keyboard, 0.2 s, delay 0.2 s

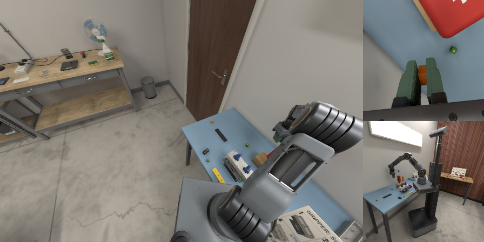R 553 600 359, 1 99 -11, -100 0 -4, 12. Base. Camera 1617, 0 77 63, 100 0 0

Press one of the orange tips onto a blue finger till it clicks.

> a28 r2 s10 q15 x12
